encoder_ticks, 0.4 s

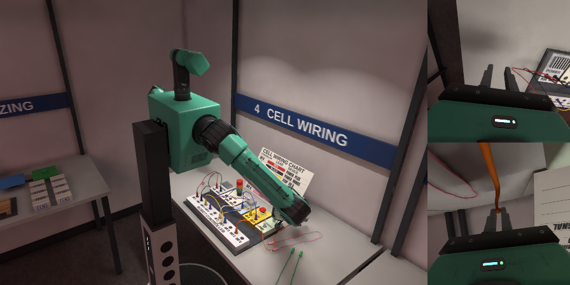R joints 33 49 -86 89 -31 -52 -64, 581 -338 63, 85 -12 -51, 15 99 0, 12. L joints 74 75 -110 109 73 -58 39, 444 449 191, 0 0 -100, 0 -100 0, 27. Torso joints 880. Base. Camera -509 -1103 1089, 50 76 -42, 83 -55 -1
2420,2601,1066,3061,1692,1462,1317,12,2894,2900,794,3283,2876,1385,2496,27,880,0,0,2048

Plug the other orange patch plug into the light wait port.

2385,2673,1087,3314,1756,1330,1344,0,2895,2900,794,3283,2877,1384,2495,27,879,0,0,2048
